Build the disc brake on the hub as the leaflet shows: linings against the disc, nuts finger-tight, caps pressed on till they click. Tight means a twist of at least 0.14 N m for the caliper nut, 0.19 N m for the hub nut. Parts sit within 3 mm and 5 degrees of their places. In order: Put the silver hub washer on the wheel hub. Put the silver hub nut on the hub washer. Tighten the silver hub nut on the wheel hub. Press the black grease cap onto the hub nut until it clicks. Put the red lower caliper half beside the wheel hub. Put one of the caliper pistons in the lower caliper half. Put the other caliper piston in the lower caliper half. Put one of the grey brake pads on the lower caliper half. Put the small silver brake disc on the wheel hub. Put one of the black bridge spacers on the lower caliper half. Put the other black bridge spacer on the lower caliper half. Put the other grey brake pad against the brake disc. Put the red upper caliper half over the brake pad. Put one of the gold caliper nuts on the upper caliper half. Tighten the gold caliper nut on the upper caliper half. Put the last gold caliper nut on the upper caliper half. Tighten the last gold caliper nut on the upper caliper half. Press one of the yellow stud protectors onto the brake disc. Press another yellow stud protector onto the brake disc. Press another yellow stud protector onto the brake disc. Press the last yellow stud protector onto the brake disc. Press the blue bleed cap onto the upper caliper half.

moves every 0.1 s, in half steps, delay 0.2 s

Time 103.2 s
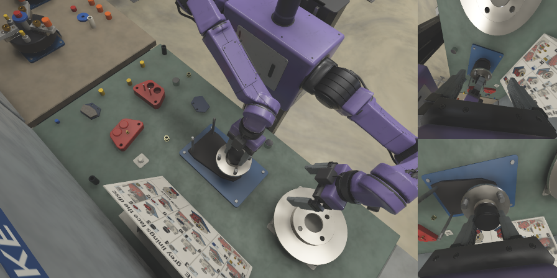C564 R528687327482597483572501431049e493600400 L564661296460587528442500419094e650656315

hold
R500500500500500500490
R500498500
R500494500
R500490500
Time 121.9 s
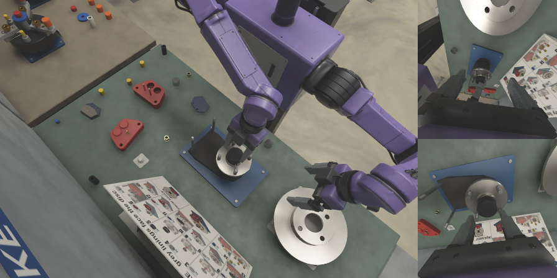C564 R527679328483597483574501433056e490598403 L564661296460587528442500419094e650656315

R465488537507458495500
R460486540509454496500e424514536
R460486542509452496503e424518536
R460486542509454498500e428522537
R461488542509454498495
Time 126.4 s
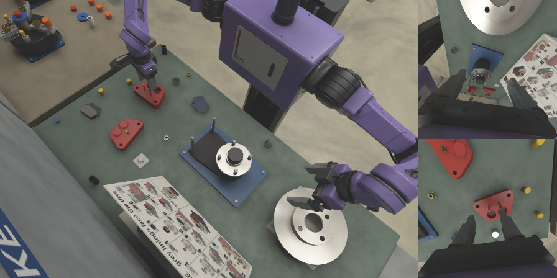C564 R448695401500600498430502571054e447645487 L564661296460587528442500419094e650656315

hold
hold
hold
R500500502
hold
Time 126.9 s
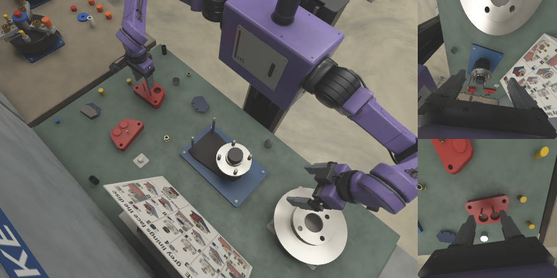C564 R445697404500600498422502563054e448645489 L564661296460587528442500419094e650656315

hold
R500504500
R500510498502500500503
R502522498
R502532500502500500495
R502540500
R502544500
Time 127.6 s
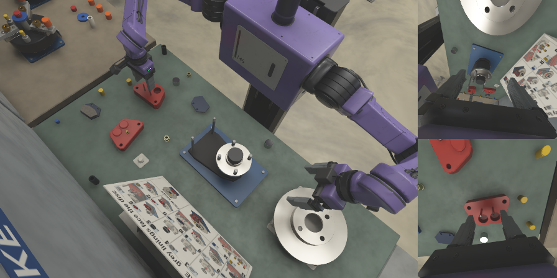C564 R445700404500600499422501563052e448646488 L564661296460587528442500419094e650656315

R502542500
R502536500e500514500
R502524498
R502516500
R500508500
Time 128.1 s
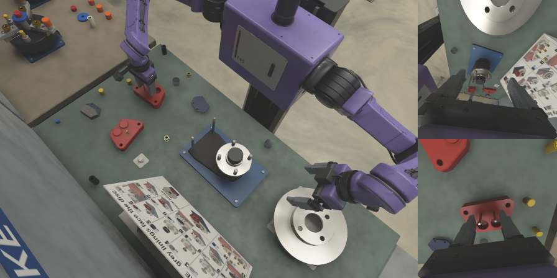C564 R446708404500600499422501563052e448648488 L564661296460587528442500419094e650656315

hold
hold
hold
R500500500500500500460
R500500500500500500460
R500500500500500500460
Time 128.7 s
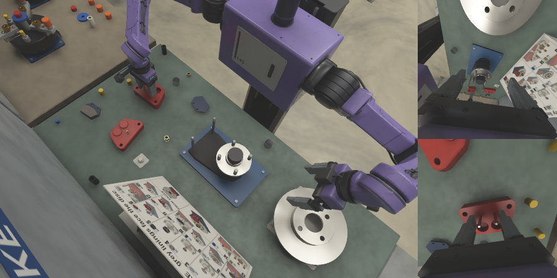C564 R446709404500600499422501563043e448648488 L564661296460587528442500419094e650656315

R500500500500500500490
R500500500500500500490
R500500500500500500490
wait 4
R500496500
R500490500
R500480500
R500468500
R502454498500504500500
R505440495500508500500
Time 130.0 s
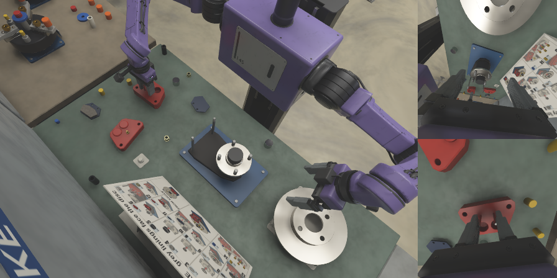C564 R445707404500600499422501563038e448648488 L564661296460587528442500419094e650656315

R513434489500516500500
R518432484500524502500
R526430477500532500500
R531428472498536500500
R534430469498540500500
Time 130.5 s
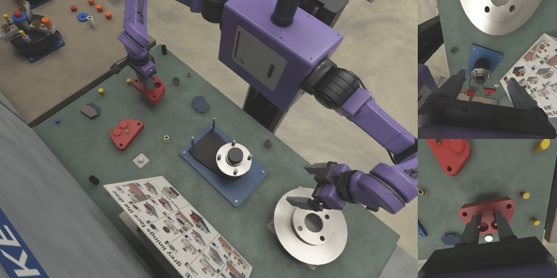C564 R448695402500600499431501572038e447645486 L564661296460587528442500419094e650656315

R534436469500542500500e482482461
R538444468500544500500e483480457
R541450466500544500500
R541458464500544500500
R542462462500542500500
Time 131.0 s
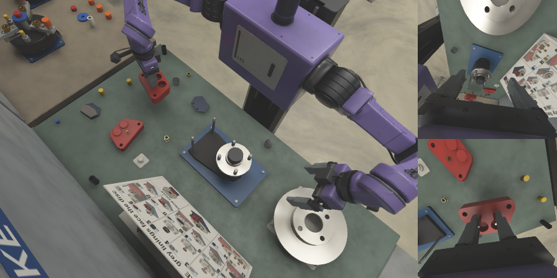C564 R455683395500600498456501590038e443640478 L564661296460587528442500419094e650656315

R542466460500542500500
R544468461500542500500
R544468461500544500500
R543468463500544500500
R543468463500544500500
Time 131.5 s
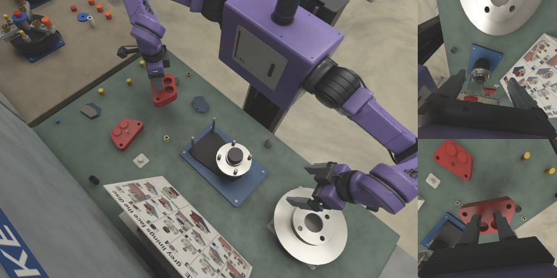C564 R463677388499600499485501599038e441634467 L564661296460587528442500419094e650656315

R543468463500544500500
R543468463500544500500
R544470461498542500500e508466448
R546472459498540500500
R550476454498540500500
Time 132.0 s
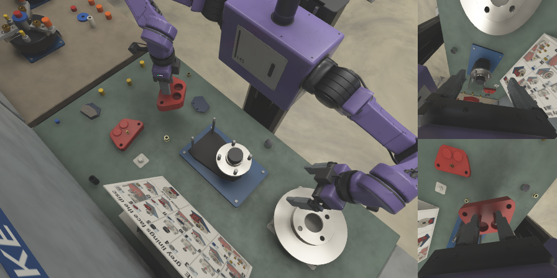C564 R472671380498600499518501598038e442625457 L564661296460587528442500419094e650656315

R557478448500538500500
R562482443500536500500
R570486438500534500500e529462418
R573490435500534500500e534468415
R575492433500532498500
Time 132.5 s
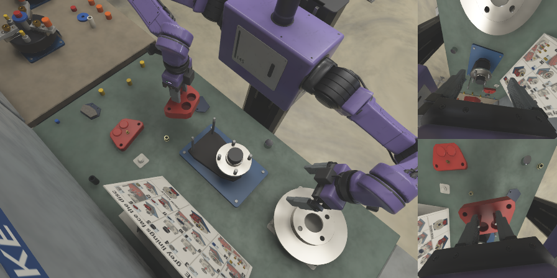C564 R484668369498600500544501590038e446617442 L564661296460587528442500419094e650656315

R573492433498532498500
R568496436498530500500
R561500442498526500500
R550506454500520500500e533492444
R537512465500516500500e522502456
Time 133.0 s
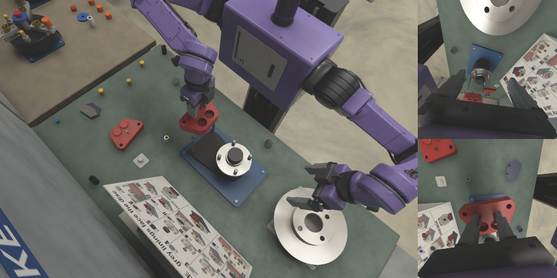C564 R499667355498600500564501577038e455610425 L564661296460587528442500419094e650656315

R523516481e511506472
R510516490e503506486
R502512498e499506496
R500506500e498504500
Re498502502
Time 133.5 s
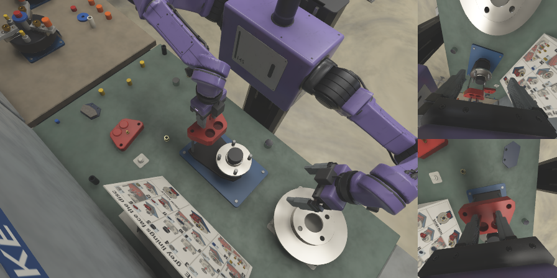C564 R504671351498600500569501572038e457611419 L564661296460587528442500419094e650656315

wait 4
R502496502
hold
hold
hold
R502496502498502500500
hold
R500500500
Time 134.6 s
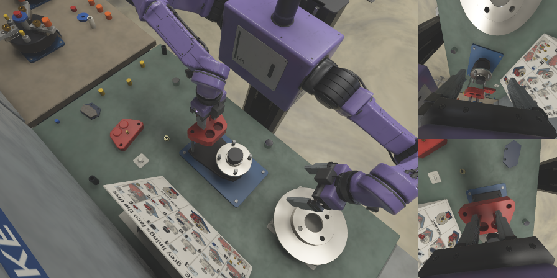C564 R504672351498600500569501572038e457612419 L564661296460587528442500419094e650656315

R500502498500500498500
R500506498
R500508498
R500510500
R500510500
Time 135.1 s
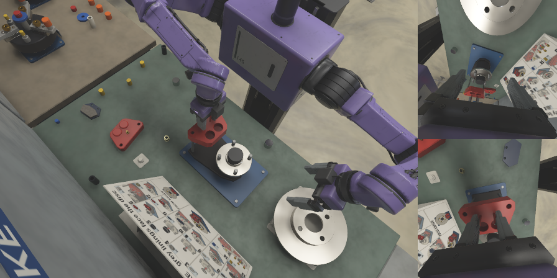C564 R504673350499600500569501572038e457613418 L564661296460587528442500419094e650656315

R502508502
R500508500
R500504500
hold
hold
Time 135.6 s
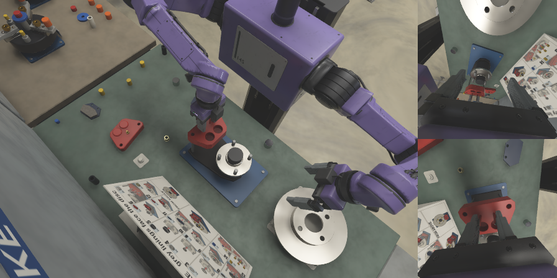C564 R504676350499600500569500572038e457614418 L564661296460587528442500419094e650656315

R502496500498500500500
hold
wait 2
R500500500
R500506500
R500518500
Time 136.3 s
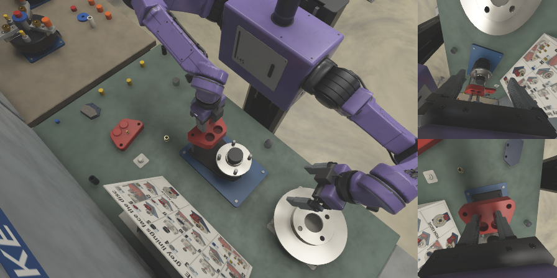C564 R504677350499600500569501572038e456614418 L564661296460587528442500419094e650656315

R500530500
R500540500
R500548500e492528490
R500554500
R502556500
